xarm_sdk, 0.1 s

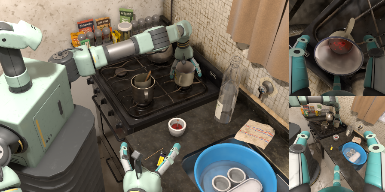R 461 -88 379, -6 94 -33, 95 -5 -31, 142, tips 0 -82 147, 71 41 147, -71 41 147. L 418 714 81, 16 2 -99, -74 -66 -13, 142, tips 0 82 147, 71 -40 146, -72 -41 147. Camera 591 -574 1072, -22 71 -67, 96 29 0
right.set_servo_cartesian([460.7, -88.3, 379.2, -136.9, -63.0, 47.1])
right.set_gripper_position(850)
right.move_thumb(0.0, -81.8, 146.7)
right.move_index(70.7, 40.7, 146.7)
right.move_middle(-70.7, 40.7, 146.7)
left.set_servo_cartesian([418.2, 713.6, 80.7, -172.3, -4.9, -49.1])
left.set_gripper_position(850)
left.move_thumb(0.0, 81.8, 146.8)
left.move_index(70.9, -40.5, 146.3)
left.move_middle(-71.6, -40.9, 146.8)

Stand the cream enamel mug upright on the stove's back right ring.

right.set_servo_cartesian([460.6, -88.4, 379.2, -136.8, -63.1, 47.1])
left.set_servo_cartesian([417.9, 713.5, 91.8, -172.3, -4.9, -49.1])
left.move_thumb(0.0, 81.7, 146.7)
left.move_index(71.2, -40.4, 146.5)
left.move_middle(-71.5, -40.9, 146.9)
